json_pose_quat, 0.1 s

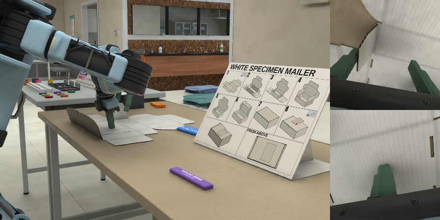R 427 -38 17, 22 16 -96, -4 -98 -18, 0. L 533 82 64, -21 5 -98, -5 -100 -4, 92. Base. Camera -198 -1355 331, 54 82 -17, 83 -55 0
{"right": {"position": [0.427, -0.038, 0.017], "rotation": [0.086, -0.990, 0.028, -0.111], "gripper": 0.000}, "left": {"position": [0.533, 0.082, 0.064], "rotation": [0.021, -0.994, 0.023, 0.104], "gripper": 0.092}, "base": [0.000, 0.000, 0.000]}

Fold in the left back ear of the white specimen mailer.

{"right": {"position": [0.426, -0.038, 0.007], "rotation": [0.084, -0.990, 0.028, -0.106]}, "left": {"position": [0.537, 0.086, 0.053], "rotation": [-0.003, -0.989, 0.030, 0.146], "gripper": 0.068}}
